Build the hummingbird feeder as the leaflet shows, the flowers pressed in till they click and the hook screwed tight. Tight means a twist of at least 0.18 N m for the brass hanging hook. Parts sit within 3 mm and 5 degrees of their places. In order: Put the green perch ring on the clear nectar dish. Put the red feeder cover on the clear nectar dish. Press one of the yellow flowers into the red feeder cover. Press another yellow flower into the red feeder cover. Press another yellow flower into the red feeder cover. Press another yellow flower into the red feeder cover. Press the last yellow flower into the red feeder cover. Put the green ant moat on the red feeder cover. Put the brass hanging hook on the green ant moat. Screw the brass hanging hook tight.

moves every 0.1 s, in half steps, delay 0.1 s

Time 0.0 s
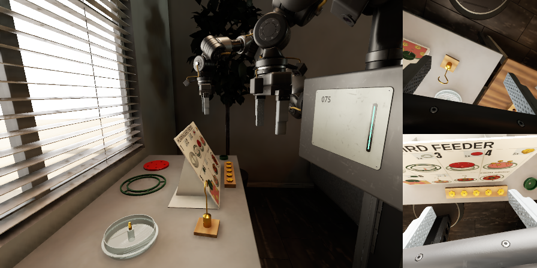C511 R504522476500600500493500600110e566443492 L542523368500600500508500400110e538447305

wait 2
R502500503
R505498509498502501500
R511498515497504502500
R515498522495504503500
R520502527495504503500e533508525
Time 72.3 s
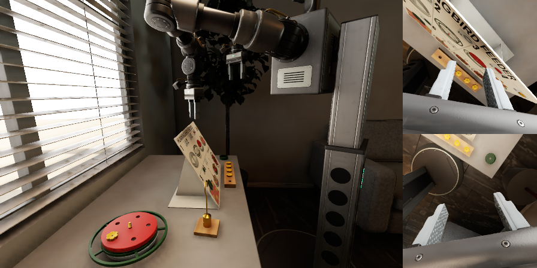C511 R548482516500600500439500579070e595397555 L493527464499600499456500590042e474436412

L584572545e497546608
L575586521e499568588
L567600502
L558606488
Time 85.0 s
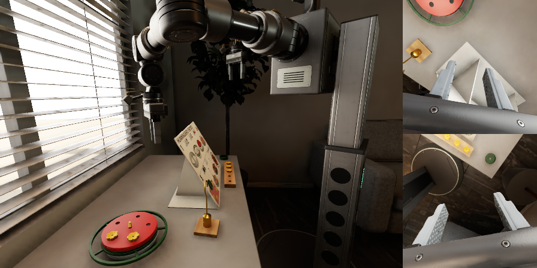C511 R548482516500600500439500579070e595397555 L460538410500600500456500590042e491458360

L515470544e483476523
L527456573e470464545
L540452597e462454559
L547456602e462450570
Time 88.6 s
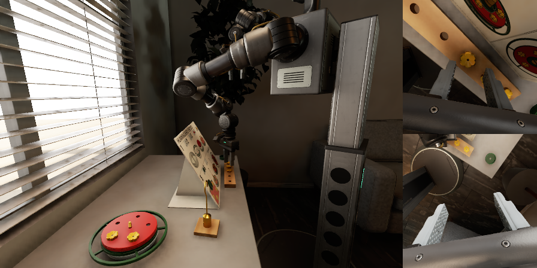C511 R548482516500600500439500579070e595397555 L532588480500600500456500590042e484486458

hold
L500516498
L501532496
L501538494
L503532497
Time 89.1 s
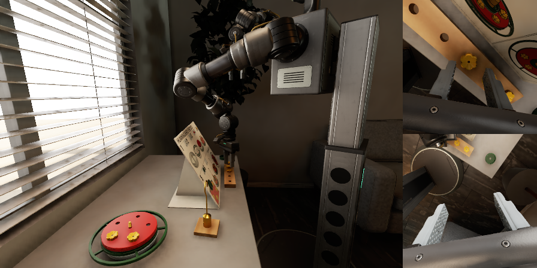C511 R548482516500600500439500579070e595397555 L532591479500600500456500590042e484489457

L502526498
L502522500
L500514500
hold
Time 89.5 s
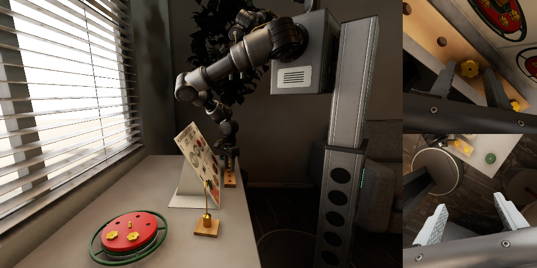C511 R548482516500600500439500579070e595397555 L533597479500600500456500590042e486494456

hold
hold
L500498500500500500460
L500500500500500500460
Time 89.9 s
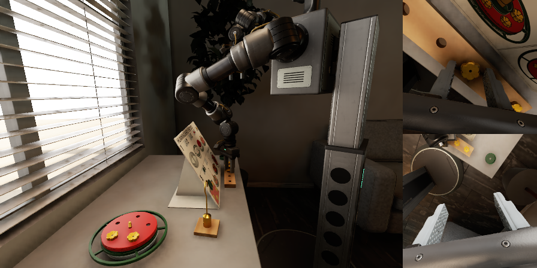C511 R548482516500600500439500579070e595397555 L532597479500600500456500590042e486493456

L500500500500500500460
L500500500500500500466
hold
hold
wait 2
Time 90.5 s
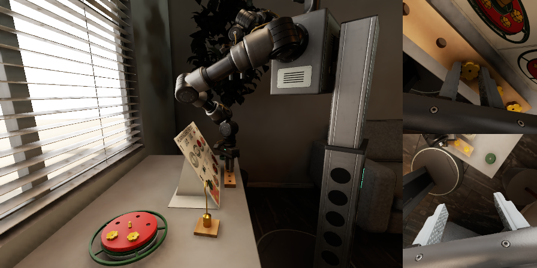C511 R548482516500600500439500579070e595397555 L532597479500600500456500590026e486493456

L500494500
L502472500
L500442502e487454514
L493414503e481430514
L483396504e476412509
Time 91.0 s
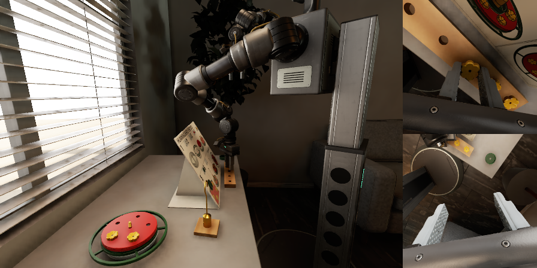C511 R548482516500600500439500579070e595397555 L532592479500600500456500590026e484490457

L470388508e472404496
L459388511e470396485
L448392513e475392476
L443392516
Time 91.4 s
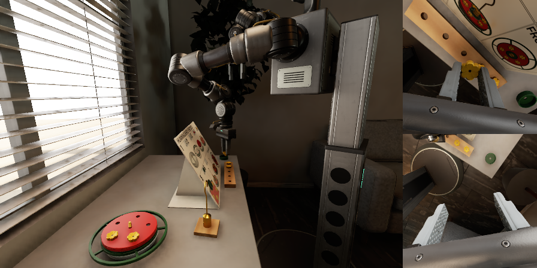C511 R548482516500600500439500579070e595397555 L526568480500600500456500590026e478466455

L442394514
L440396512
L435398506
L433406498
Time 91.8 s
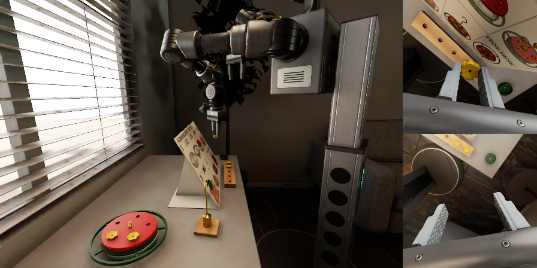C511 R548482516500600500439500579070e595397556 L516550483500600500456500590026e475451448

L427414486
L420422472e495440411
L413434457e497454401
L412452442e498474395
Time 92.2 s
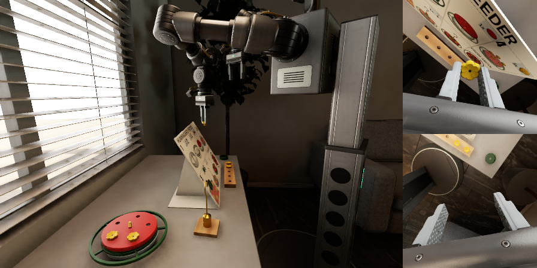C511 R548482516500600500439500579070e595397556 L501532480500600500456500590026e474438432

L413472428e499494391
L413486420e503508394
L416496416e506512397
L418500415e511516404
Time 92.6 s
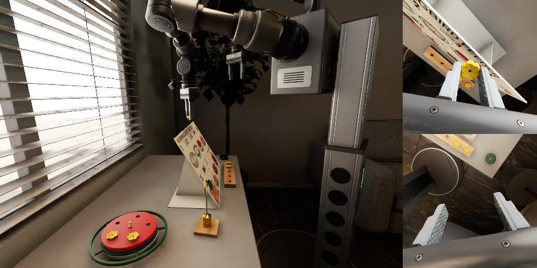C511 R548482516500600500439500579070e595397555 L482525465500600500456500590026e474436406

L421504413e514520409
L421508411e516522418
L425516410e517526424
L430524409e518526434
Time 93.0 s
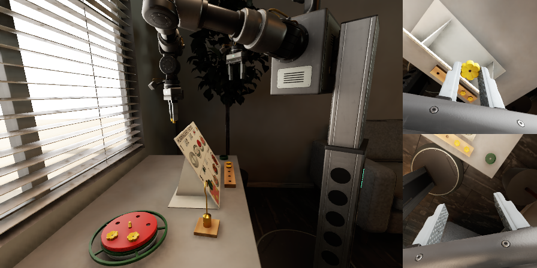C511 R548482516500600500439500579070e595397555 L468526450501600500456500590026e476439393

L436534408
L440542409
L449552407
L455564406
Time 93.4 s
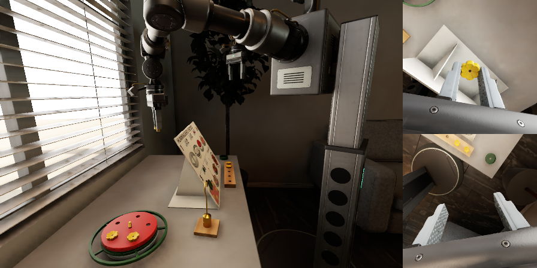C511 R548482516500600500439500579070e595397555 L454533430501600500456500590026e481447378

L461570408
L464572412
L469576416e513540470
L471580418e511542478
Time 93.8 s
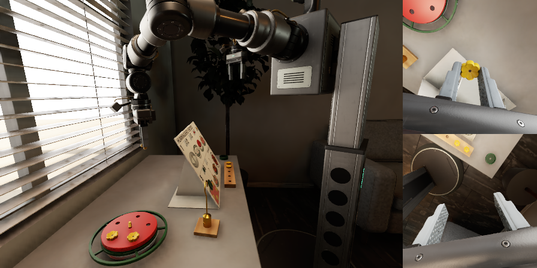C511 R548482516500600500439500579070e595397555 L446547412501600500456500590026e484455371

Re500500498 L472582420e509540486
L472582420
L473580418
L475580419
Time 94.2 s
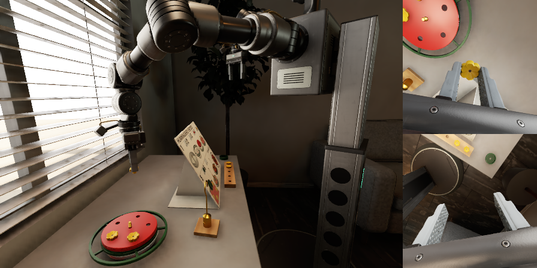C511 R548482516500600500439500579070e596397555 L441563395501600500456500590026e485462369

L474578423
L475574425
L479560438e493544521
L484546451e499544516
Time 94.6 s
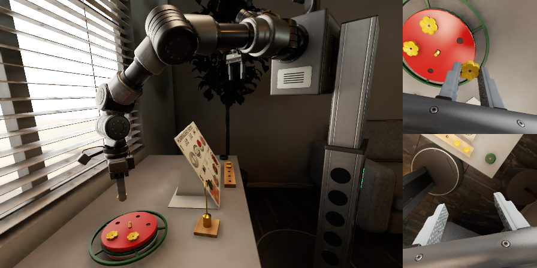C511 R548482516500600500439500579070e596397555 L436578380500600500456500590026e483469374

L491526476
hold
hold
hold
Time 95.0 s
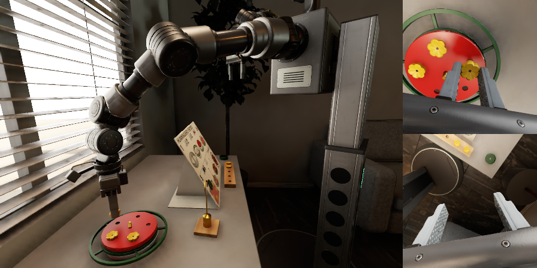C511 R548482516500600500439500579070e595397555 L434583375500600500456500590026e483473375

hold
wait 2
L500502502
hold
hold
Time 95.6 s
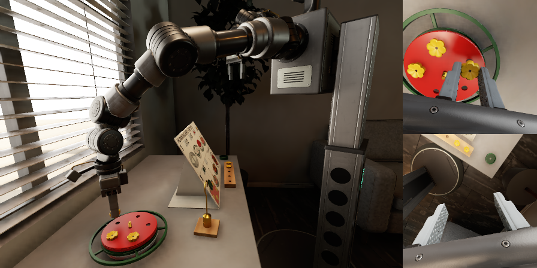C511 R548482516500600500439500579070e595397555 L434583375500600500456500590026e483473375

hold
L504518499
L506534499
L506538499
L504528501
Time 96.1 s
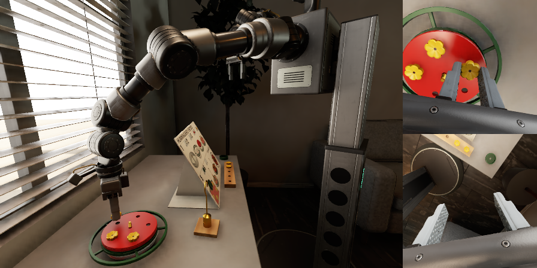C511 R548482516500600500439500579070e595397555 L435587375500600500456500590026e483475376

L502520500
L502516500
L502512500
L502510500
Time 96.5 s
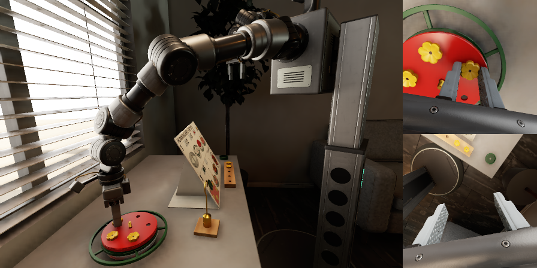C511 R548482516500600500439500579070e595397555 L435591375500600500456500590026e483478378

L502502500
L502496500
hold
L502494498
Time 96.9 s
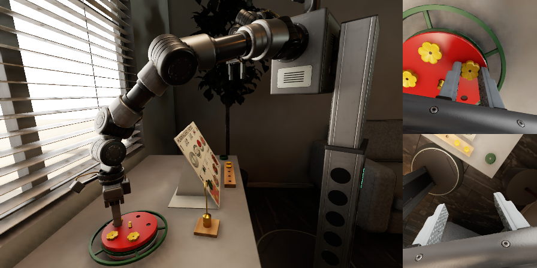C511 R548482516500600500439500579070e595397555 L435591375500600500456500590026e483478378

hold
L502496500
hold
hold
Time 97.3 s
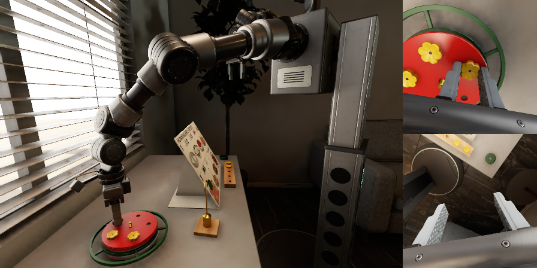C511 R548482516500600500439500579070e595397555 L435590375500600500456500590026e483478378

hold
hold
hold
L500502500
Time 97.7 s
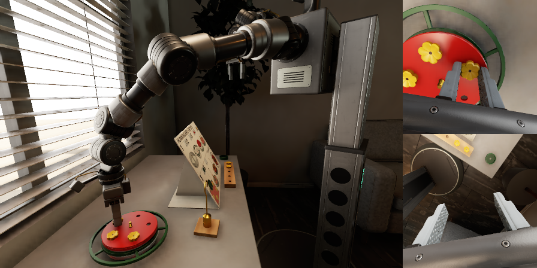C511 R548482516500600500439500579070e595397555 L435590375500600500456500590026e483478378

L500506500
hold
hold
L500502500500500500515
hold
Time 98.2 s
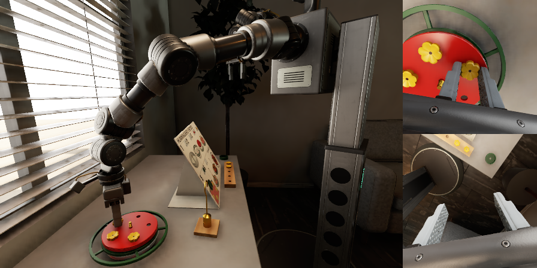C511 R548482516500600500439500579070e595397555 L435591375500600500456500590026e483478378

hold
hold
L502494502
L502472502
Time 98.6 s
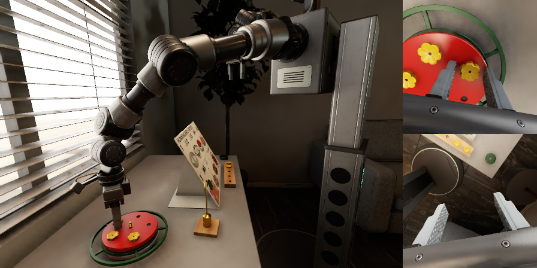C511 R548482516500600500439500579070e595397555 L435591375500600500456500590041e483478378

L502446509
L509428526
L517422553
L523420573
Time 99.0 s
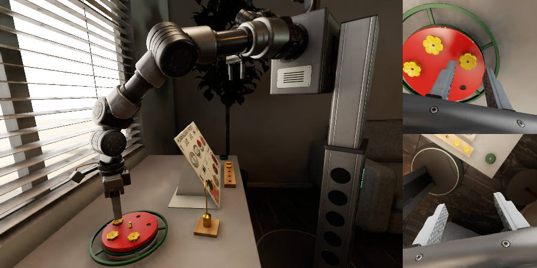C511 R548482516500600500439500579070e595397555 L435583377500600500456500590041e484472373

L525422583
L526424588500500498500
L526422589
L526420589
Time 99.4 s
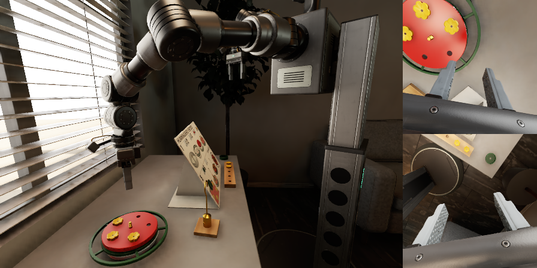C511 R548482516500600500439500579070e595397555 L441565395499600500456500590041e486463368

L526422588
L527420590
Re502500500 L527420590e481472531
L527424590e479468538
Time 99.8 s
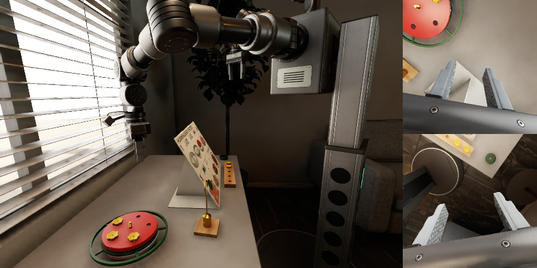C511 R548482516500600500439500579070e595397555 L445551410499600500456500590041e485460370

L531426591e478458544
L537432594e476448552
L543438595e477438560
L548444599e478442565
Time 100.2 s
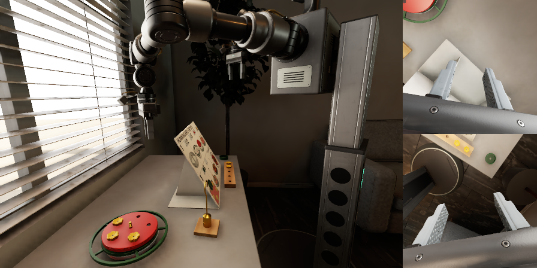C511 R548482516500600500439500579070e595397555 L451537427500600500456500590041e481452377

L554452600e480446571
L560466599e483448578
L565474596e484456581
L571482597
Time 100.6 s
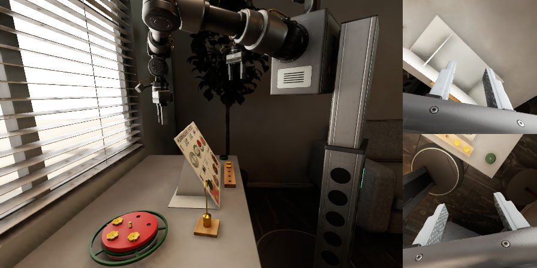C511 R548482516500600500439500579070e595397555 L461528447500600500456500590041e477441391

L578490595
L578496593
L578496593e495482597
L580500593e500482604
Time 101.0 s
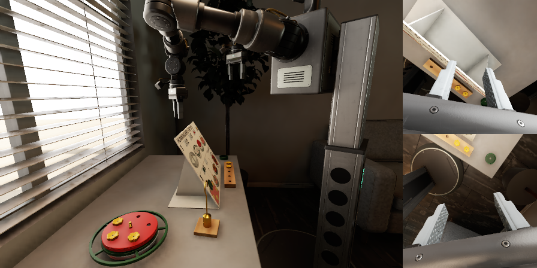C511 R548482516500600500439500579070e595397555 L475525465500600500456500590041e474436408

L578502591
L581508589
L581514587
L581528579
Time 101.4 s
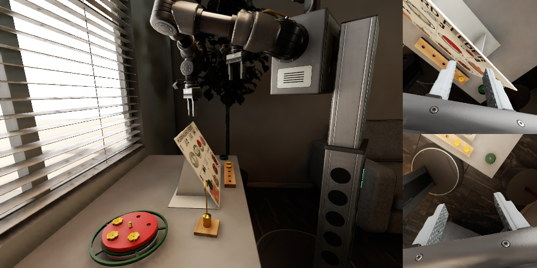C511 R548482516500600500439500579070e595397555 L491526483500600500456500590041e474434430

L582540567e521522603
L581562552e522536597
L578576537
L569594519
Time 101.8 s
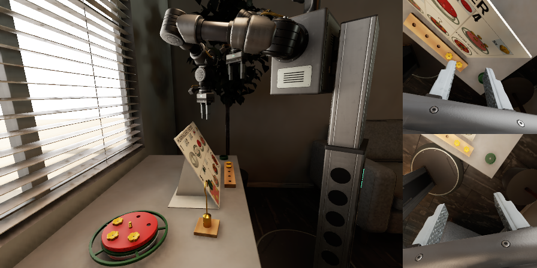C511 R548482516500600500439500579070e595397555 L507533497500600500456500590041e478438450

L561600503
L552606487e509598535
L545604481
L544608477
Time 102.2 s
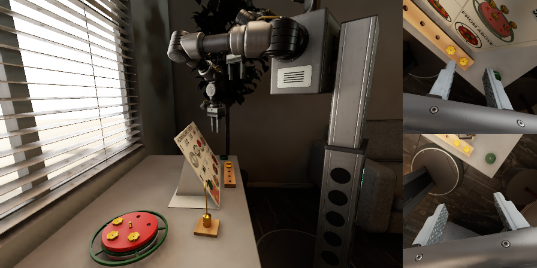C511 R548482516500600500439500579070e595397555 L520555498500600500456500590041e481459463

L544610477
L544610477
L541600480
L536584483e523570509
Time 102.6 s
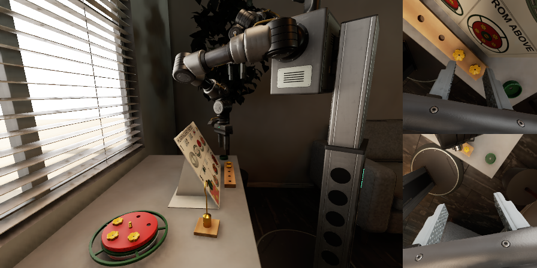C511 R548482516500600500439500579070e595397555 L528574495500600500456500590041e484474465

L530564486
L516534493
hold
hold
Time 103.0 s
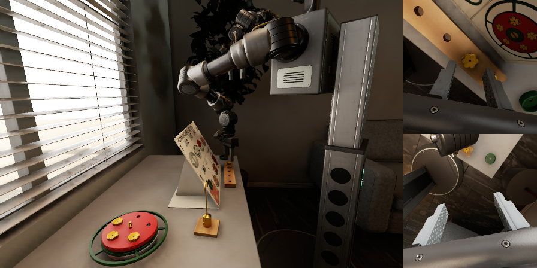C511 R548482516500600500439500579070e595397555 L534588492500600500456500590041e488486467

hold
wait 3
L500498498
hold
hold
